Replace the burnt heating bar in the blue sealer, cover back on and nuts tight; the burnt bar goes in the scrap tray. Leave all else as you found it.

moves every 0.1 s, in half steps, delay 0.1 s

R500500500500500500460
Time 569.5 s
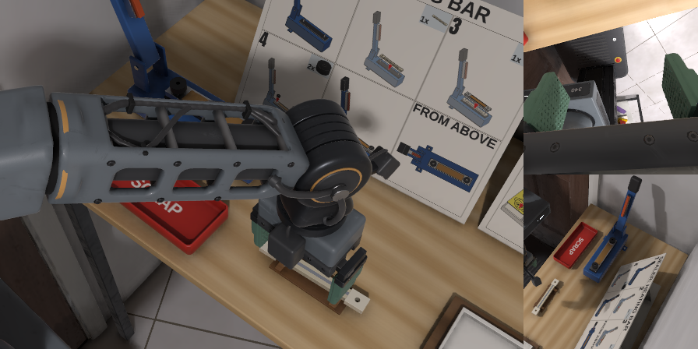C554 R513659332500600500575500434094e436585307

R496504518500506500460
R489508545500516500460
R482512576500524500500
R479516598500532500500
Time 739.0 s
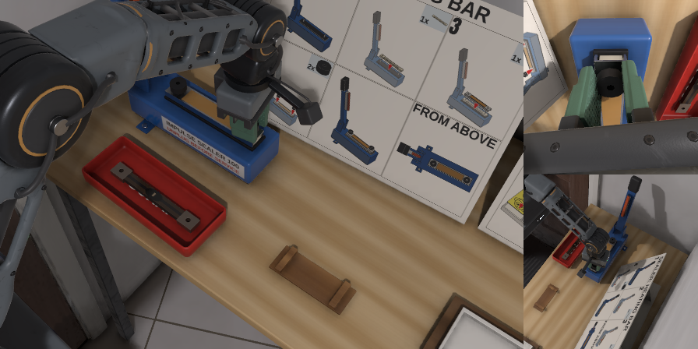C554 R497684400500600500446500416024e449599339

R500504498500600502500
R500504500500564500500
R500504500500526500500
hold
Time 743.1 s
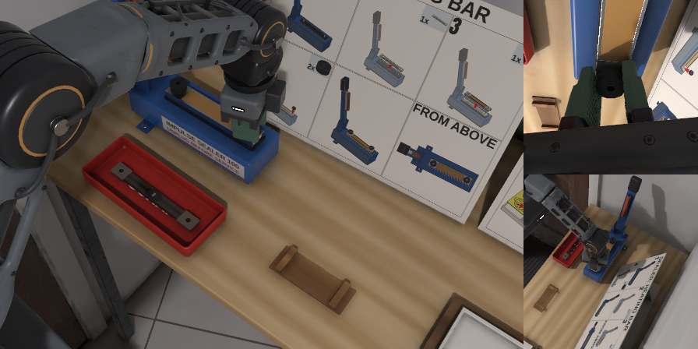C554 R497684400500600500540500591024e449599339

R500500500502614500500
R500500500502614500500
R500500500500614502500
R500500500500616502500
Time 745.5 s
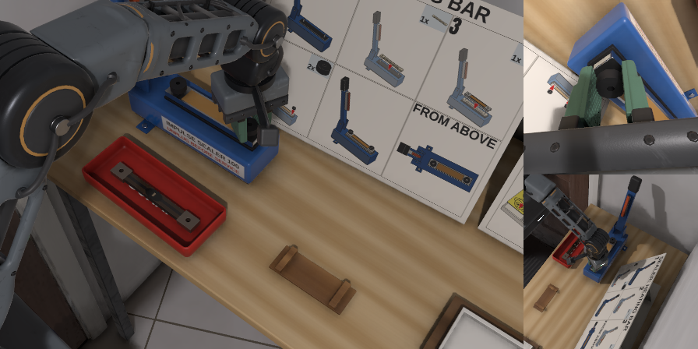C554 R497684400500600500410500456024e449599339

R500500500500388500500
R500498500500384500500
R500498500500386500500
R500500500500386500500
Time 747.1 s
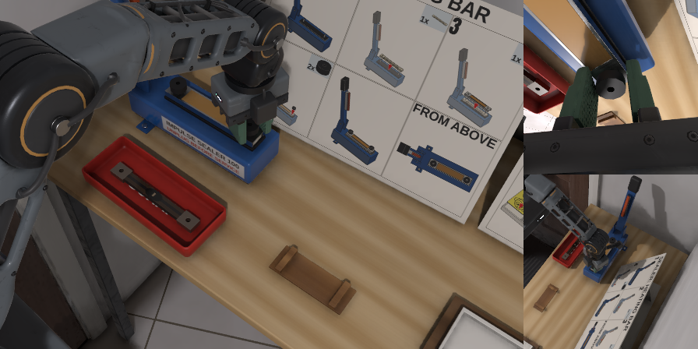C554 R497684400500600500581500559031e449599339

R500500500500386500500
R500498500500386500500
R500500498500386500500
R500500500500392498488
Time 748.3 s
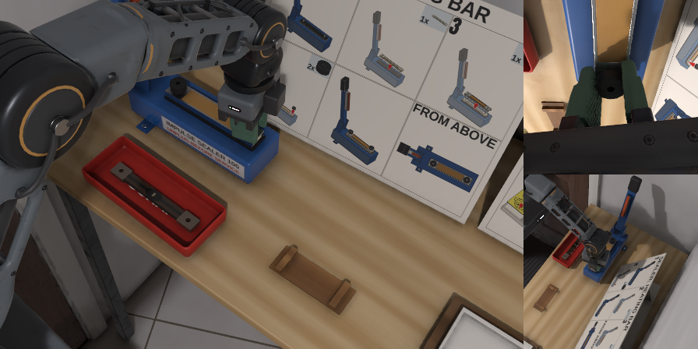C554 R497684400500600500550500587023e449599339

R500500498500614500500
R500500498502614500500
R500500498502614500500
R500500498500616502500
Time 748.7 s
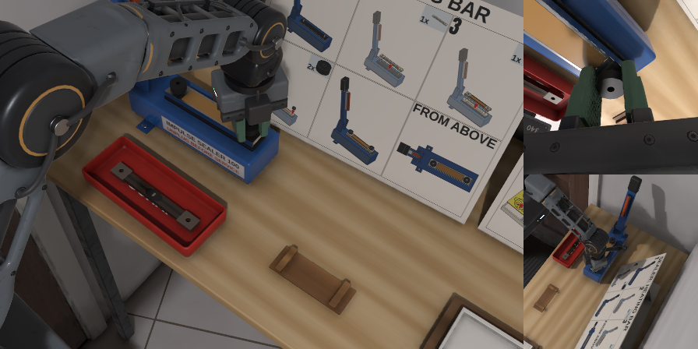C554 R497684400500600501598500521023e449599339

R500500500500616502500
R500500500500616500500
R500500500500614500500
R500500500500614500500
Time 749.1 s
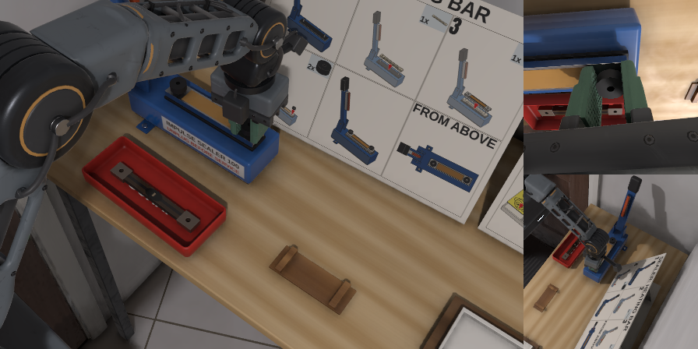C554 R497684400500600500581500441023e449599339

R500500500500614500500
R500500500502614500500
R500500500502616500500
R500500500500616500500
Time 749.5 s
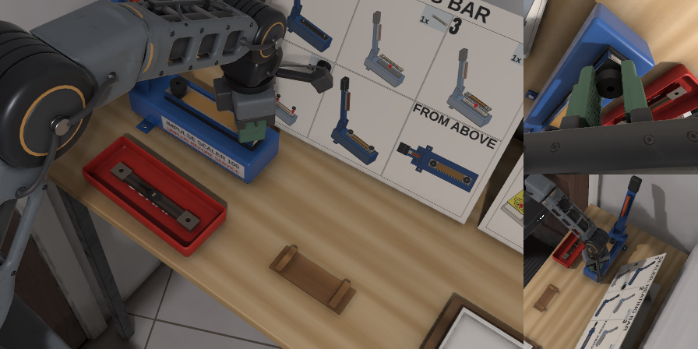C554 R497684400500600500511500401023e449599339

R500500500500614500500
R500500500502614500500
R500500498502616500500
R500500498502608500500
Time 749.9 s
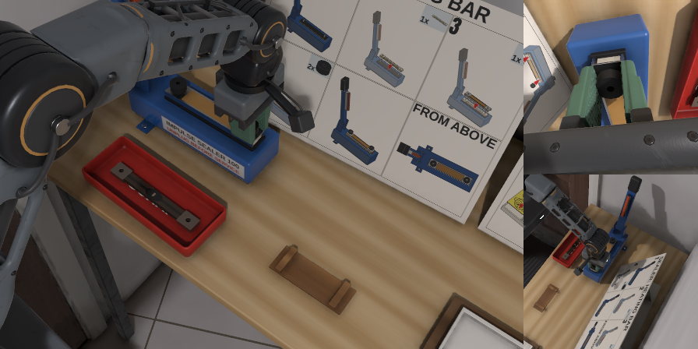C554 R497685400500600500433500426022e449599339

R500500498500568500500
R500500498500526500500
hold
hold
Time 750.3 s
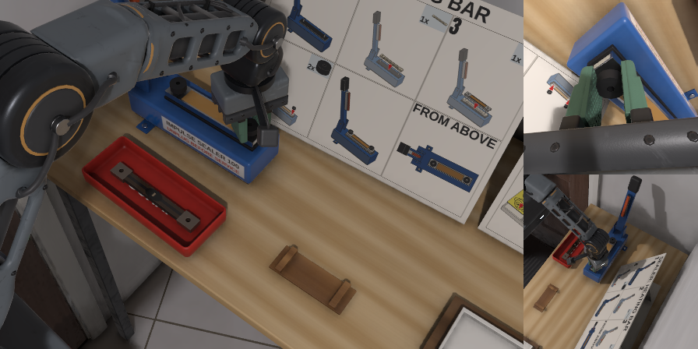C554 R497685400500600500409500459022e449599339

R500500498500502500515
R500500498500496500508
R500500498500456500500
R500500498500410500500
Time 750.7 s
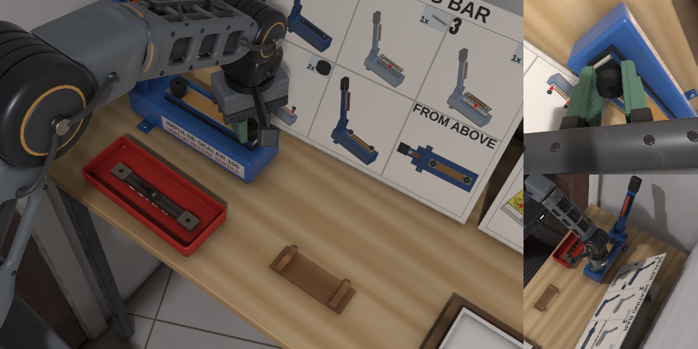C554 R497685400500600500410500455022e449599339

R500500498500388500500
R500500500500384500500
R500500502500384500500
R500500502500386500500
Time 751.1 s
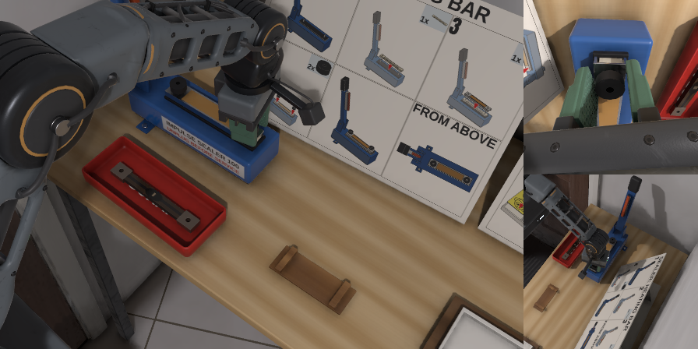C554 R497685399500600500469500405030e449599339

R500500500500386498500
R500500500500384498500
R500498500498384500500
R500498500498386500500
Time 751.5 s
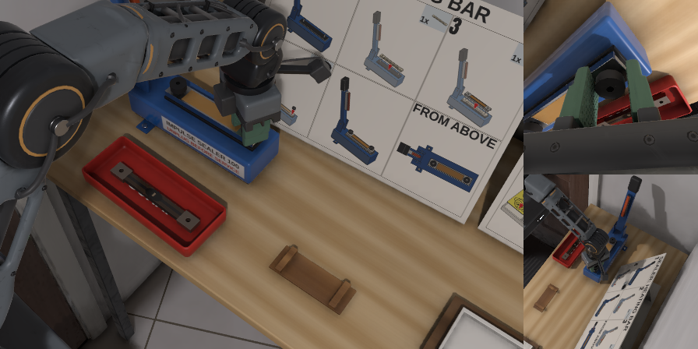C554 R497685400500600500550500414030e449599339

R500500500500386500500
R500500500500386500500
R500500500500386500500
R500500500500386498500
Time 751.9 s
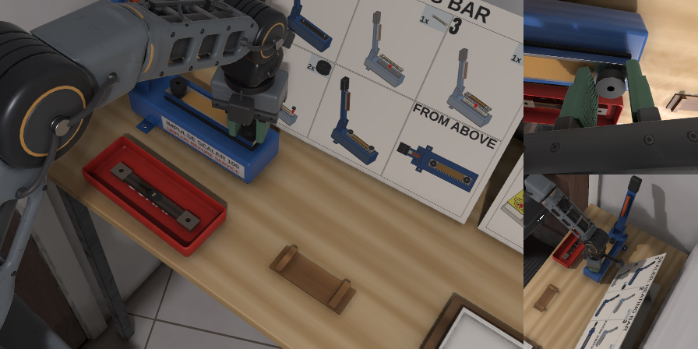C554 R497684400500600500598500479030e449599339

R500500500500384498500
R500500500500384500500
R500500500498386500500
R500500498500386500500
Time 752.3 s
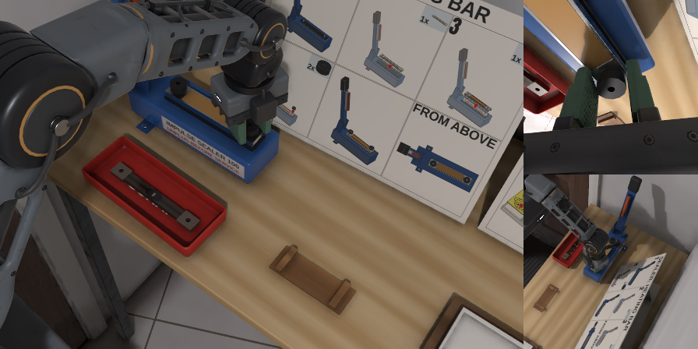C554 R497685400500600500581500559030e449599339

R500498500500386500500
R500498500500386498500
R500500500500384498500
R500500500500392500488
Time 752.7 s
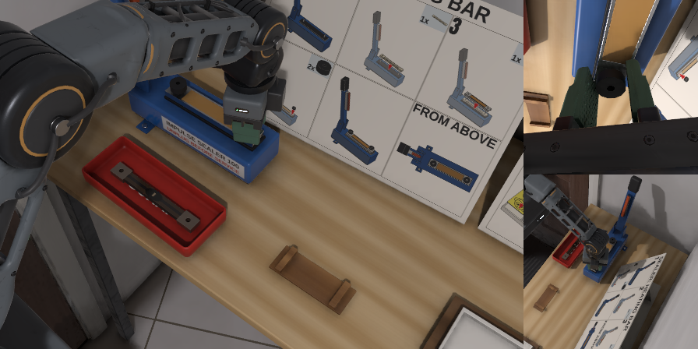C554 R497684400500600500511500599030e449599339

R502500500500430500500
R500500500500478500500
R500500500500540500500
R500500500500588500500
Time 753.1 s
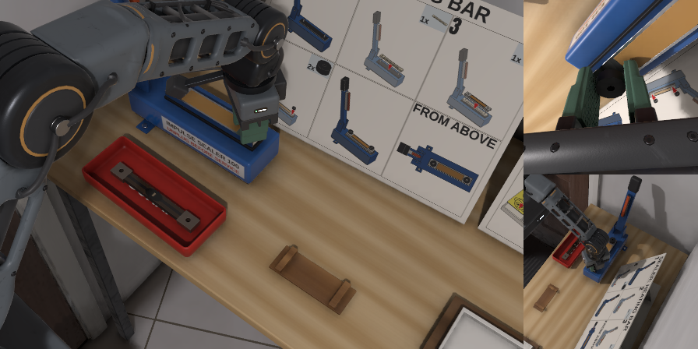C554 R497684400500600500474500596024e449599339

R500500500500610500500
R500500500500614500500
R500500500500616500500
R500500500500616500500
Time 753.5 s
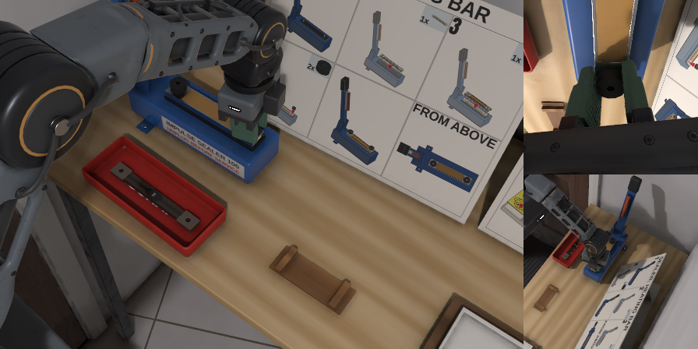C554 R497684400500600500550500587024e449599339

R500500500502614500500
R500500500502614500500
R500500500502616500500
R500500498500616502500
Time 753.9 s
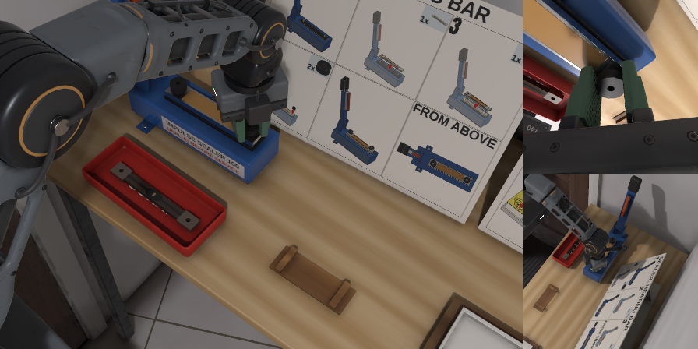C554 R497684400501600500598499521024e449599339

R500500498500614502500
R500500498500614502500
R500500500502614500500
R500500500502616500500
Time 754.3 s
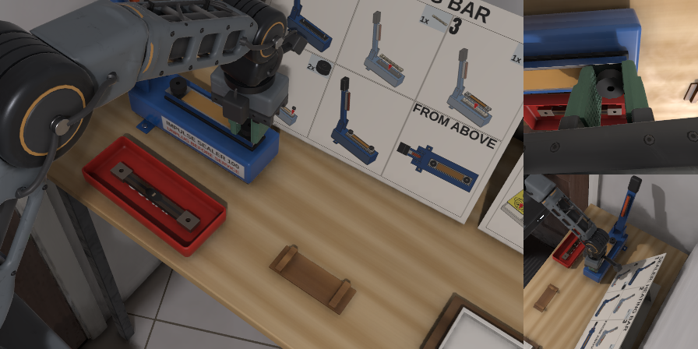C554 R497684400500600500581499441024e449599339

R500500500502616500500
R500500500501614502500
R500500500501614502500
R500500500502616500500
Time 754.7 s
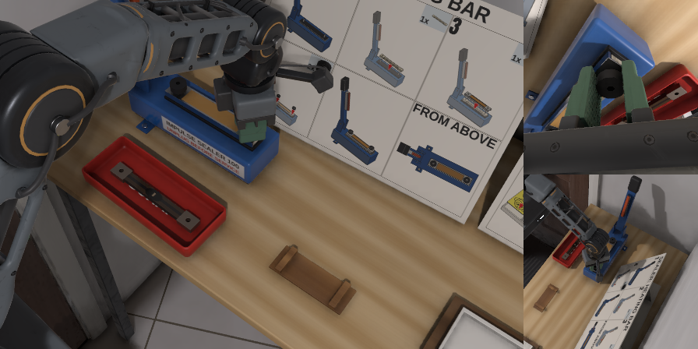C554 R497684400500600500511500401024e449599339

R500500500500616500500
R500500500500614500500
R500500500502614500500
R500500500502606500500
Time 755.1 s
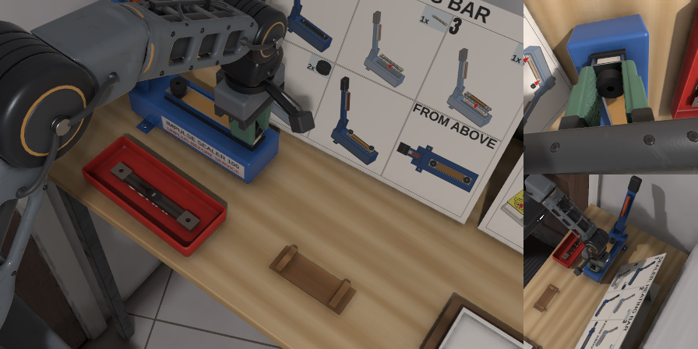C554 R497685400500600499433500426024e449599339

R500500500500568500500
R500500500500526500500
hold
hold
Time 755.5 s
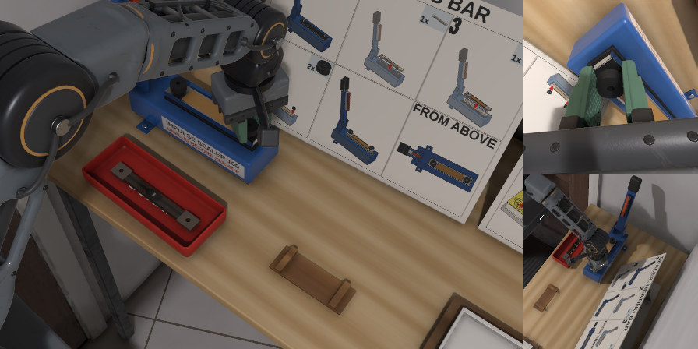C554 R497685400500600500409500458024e449599339

R500500500500502500515
R500500500500496500507
R500500500500456500500
R500500500500412500500
R500500500500390500500
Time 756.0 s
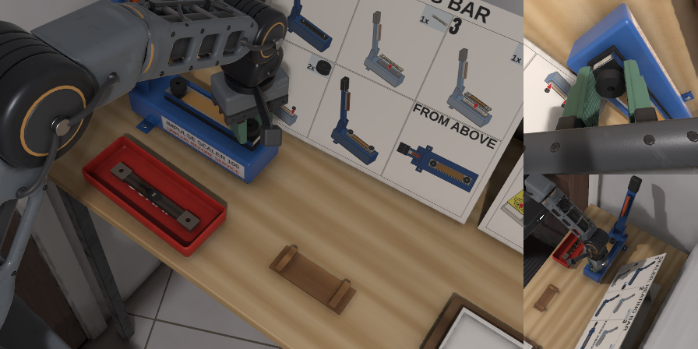C554 R497685400500600500414500448031e449599339

R500500500500386500500
R500500500500386500500
R500500500500386500500
R500500500500384500500
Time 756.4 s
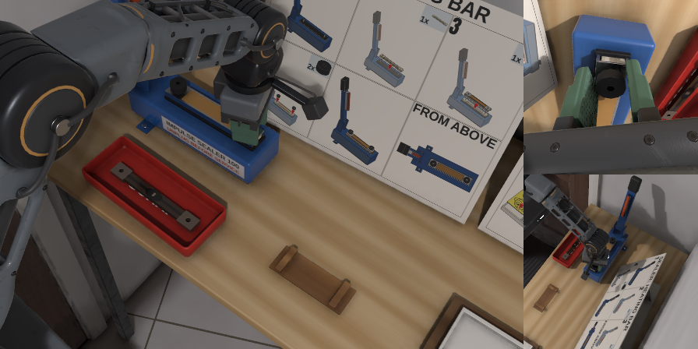C554 R497685400500600500479500402031e449599339

R500500500500384498500
R500500500500386498500
R500500500498386500500
R500500500498386500500
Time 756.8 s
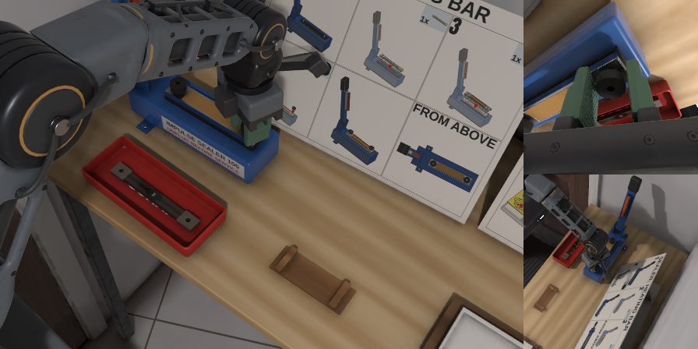C554 R497685400500600500559500419031e449599339

R500500500500386500500
R500500498500386500500
R500500498500384498500
R500500500500384498500
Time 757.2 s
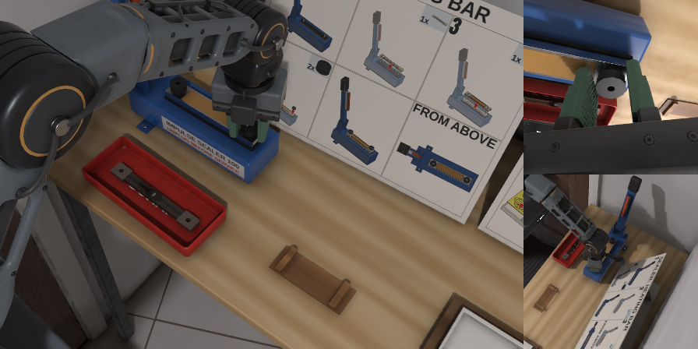C554 R497685400500600500599500489031e449599339

R500498500500386500500
R500500500498386500500
R500500500500386500500
R500500500500384500500
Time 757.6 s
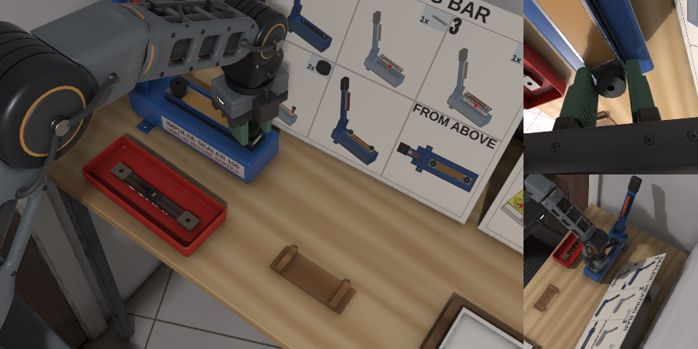C554 R497685400500600500574500567031e449599339

R502500500500386498500
R500500500500386498500
R500500500500392500488
R500500500500428500500
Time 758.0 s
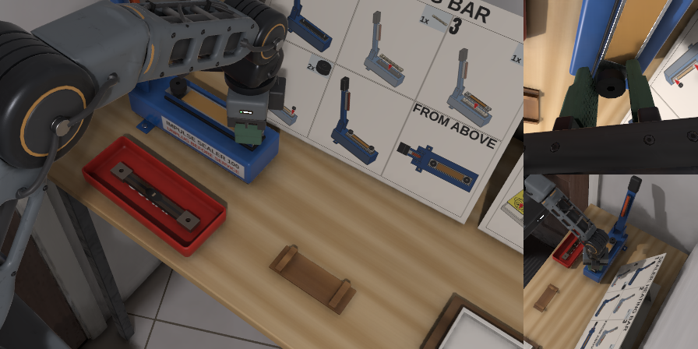C554 R497685400500600500500500600031e449599339

R500500500500478500500
R500500500500540500500
R500500500500588500500
R500500500500610500500
